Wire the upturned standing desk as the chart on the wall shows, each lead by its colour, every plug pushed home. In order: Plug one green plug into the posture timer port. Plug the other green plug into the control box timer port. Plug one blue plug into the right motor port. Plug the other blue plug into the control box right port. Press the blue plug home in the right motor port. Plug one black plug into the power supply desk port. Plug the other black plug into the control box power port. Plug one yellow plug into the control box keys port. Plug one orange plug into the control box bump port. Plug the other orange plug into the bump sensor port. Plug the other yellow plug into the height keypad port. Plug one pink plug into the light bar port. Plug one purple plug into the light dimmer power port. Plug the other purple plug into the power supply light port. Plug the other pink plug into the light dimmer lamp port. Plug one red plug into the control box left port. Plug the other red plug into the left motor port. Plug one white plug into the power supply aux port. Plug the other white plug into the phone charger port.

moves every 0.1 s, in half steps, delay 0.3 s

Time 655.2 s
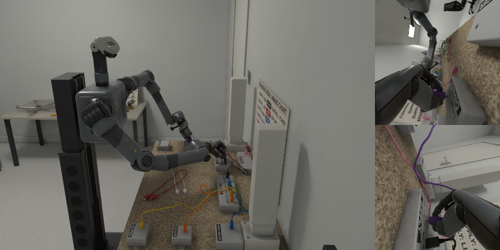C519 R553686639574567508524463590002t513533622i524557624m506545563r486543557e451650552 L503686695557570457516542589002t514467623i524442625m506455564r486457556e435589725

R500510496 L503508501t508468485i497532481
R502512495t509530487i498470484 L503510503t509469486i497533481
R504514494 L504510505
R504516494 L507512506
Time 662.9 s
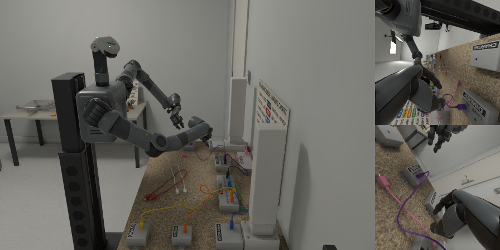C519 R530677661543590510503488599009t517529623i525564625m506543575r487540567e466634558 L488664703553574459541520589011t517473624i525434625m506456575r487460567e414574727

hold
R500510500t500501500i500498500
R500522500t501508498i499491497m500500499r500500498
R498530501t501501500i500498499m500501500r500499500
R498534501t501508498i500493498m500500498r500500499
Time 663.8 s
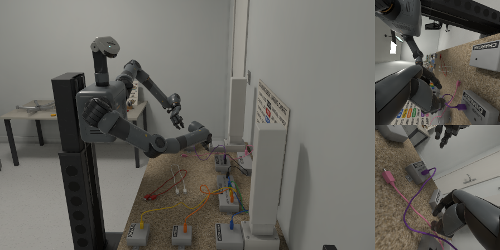C519 R531684661543590510503488599000t518535622i525558623m506544574r487540566e465635560 L488664703553574459541520589011t517473624i525434625m506456575r487460567e414574727

R499524503 L500500500
R502514499
Re503496501
R500502500
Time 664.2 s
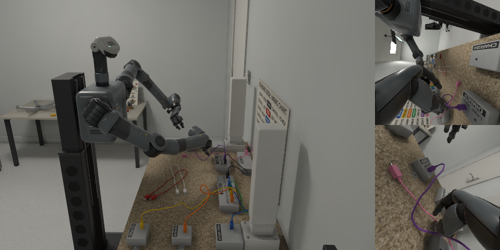C519 R531691662543590510503488599005t517531623i525562625m506543575r487540567e464635562 L488664702553574459541520589011t517473624i525434625m506456575r487460567e414574727

hold
hold
Rt500504500i500496500
Rt500506500i500494500
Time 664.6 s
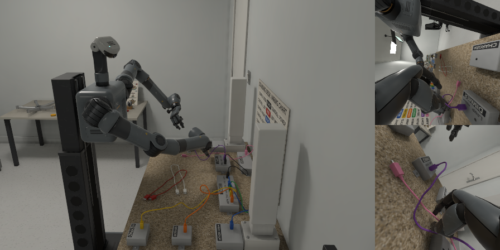C519 R531693662543590510503488599006t517530624i525563625m506544575r487540567e464635563 L488664702554574459541520589011t517473624i525434625m506456575r487460567e414574727

Ri500494500
Rt500505500i500493500
Rt500505500i500493500
Rt500505500
Rt500505500i500494499
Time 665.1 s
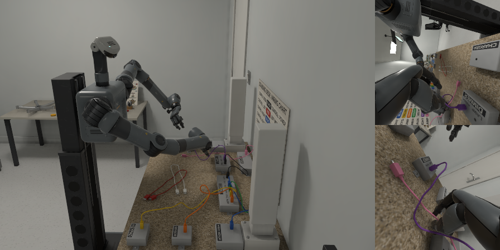C519 R531693662543590510503488599000t517535624i524558625m506544575r487540567e464635563 L488664702554574459541520589011t517473624i525434625m506456575r487460567e414574727

Rt500506499i500494498
Rt500507499
hold
Rt501512495i499488495m500500498r500500498
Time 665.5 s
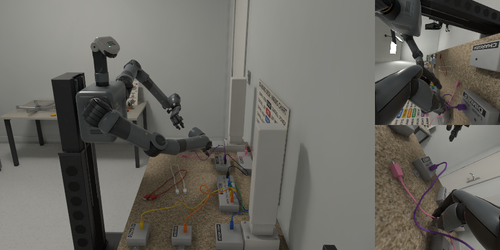C519 R531693662543590510503488599000t517539624i524552625m506544575r487540567e464635563 L488664703554574459541520589011t517473624i525434625m506456575r487460567e414574727

Rt502519492i498480491m500500497r500500497
Rt502521491i498478490m500500497
Rm500500497r500500497
Rm500500497r500500497
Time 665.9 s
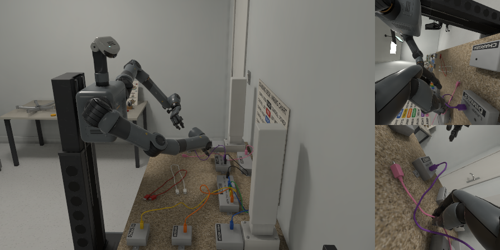C519 R531693662543590510503488599000t517542624i524551625m506544574r487540566e464635563 L488664703554574459541520589011t517473624i525434625m506456575r487460567e414574727

Rm500500497r500500497
R500496500m500500497r500500497
R503490503m500500497r500500497
R506480504m500500497e513482501
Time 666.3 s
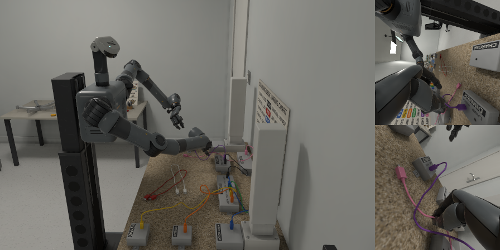C519 R531693662543590510503488599000t516542624i524549625m506544570r487540562e464635563 L488664703554574459541520589011t517473624i525434625m506456575r487460567e414574727

R509470507m500500497r500501498
R511464506500498500500
R509458507m500501498r500501499
R508452505501498497500r500501499
